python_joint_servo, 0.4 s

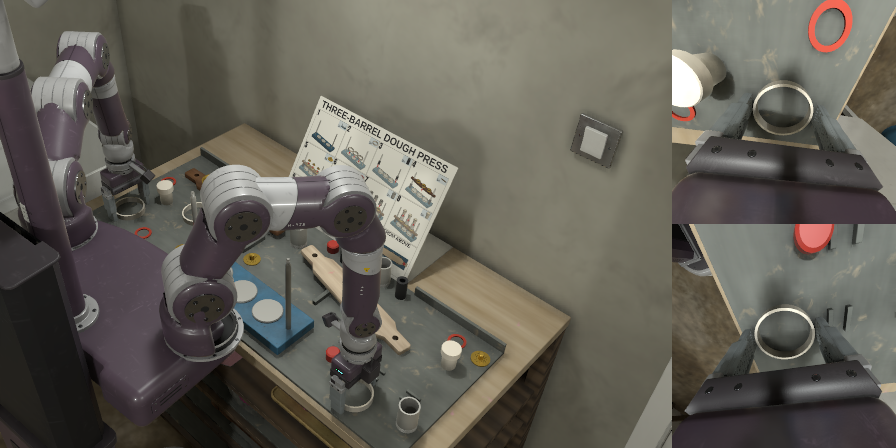R joints 35 25 62 91 5 3 55, 289 -344 23, 0 0 -100, 100 -8 0, 84. L joints 38 55 18 91 1 15 47, 375 433 23, 0 0 -100, -100 9 0, 85. Torso joints 773. Base. Camera -467 -836 1226, 61 45 -65, 62 -78 4
right.servo_j([0.604, 0.431, 1.074, 1.585, 0.091, 0.050, 0.957])
right.gripper.move(0.084)
left.servo_j([0.662, 0.961, 0.317, 1.595, 0.010, 0.269, 0.812])
left.gripper.move(0.085)
torso.move(0.773)
base.move(0.000, 0.000, 0.000)

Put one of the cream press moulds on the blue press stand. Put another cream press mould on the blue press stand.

right.servo_j([0.604, 0.442, 1.062, 1.589, 0.076, 0.048, 0.975])
right.gripper.move(0.072)
left.servo_j([0.663, 0.962, 0.316, 1.594, 0.008, 0.271, 0.813])
left.gripper.move(0.072)
